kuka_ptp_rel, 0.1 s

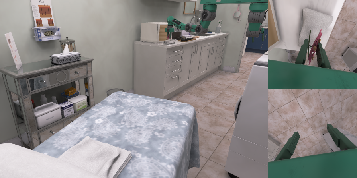R joints -18 31 46 33 105 150 131, 586 -98 243, 0 -21 -98, 0 -98 21, 92. L joints 82 23 56 28 128 138 52, 80 830 214, 0 -1 -100, 12 -99 1, 26. Torso joints 313. Base. Camera -1980 -959 528, 58 72 -37, 78 -63 1

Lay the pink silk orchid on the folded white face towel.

R: PTP_REL {A1 -0.01, A2 0.11, A3 -0.11, A4 -0.01, A5 0.05, A6 -0.05, A7 0.06}
L: PTP_REL {A1 -0.46, A2 1.23, A3 -2.12, A4 -0.02, A5 1.11, A6 -1.64, A7 1.56}
L: GRIP(20.6)
